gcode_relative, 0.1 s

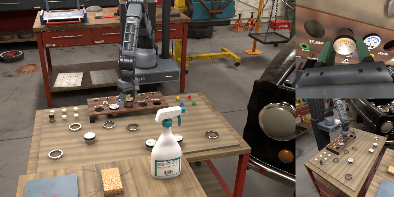R 457 -176 111, 0 -1 -100, 42 -91 1, 51. Base. Camera 1904 -407 845, -87 20 -45, 23 97 0

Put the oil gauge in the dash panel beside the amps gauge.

G91 G1 X-0.1 Y-0.1 Z-3.0 A0.0 B0.0 C0.0 S37.7
